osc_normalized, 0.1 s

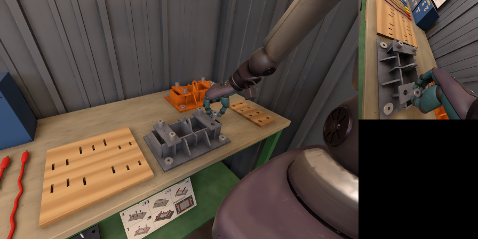R 448 -104 108, 16 -17 -97, 72 70 0, 13, tips 16 28 124, 24 57 125, 5 55 125, -10 42 56, -22 41 51. Base. Camera 60 273 434, 71 -42 -56, -50 -87 1

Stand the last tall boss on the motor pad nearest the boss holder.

[-0.002, 0.004, -0.004, 0.004, 0.005, 0.007, 0.99, 0.000, 0.000, 0.000, 0.000, 0.000, 0.000, 0.000, 0.000, 0.000, 0.000, 0.000, 0.000, 0.000, 0.000, 0.000, 0.000, 0.000, 0.000]
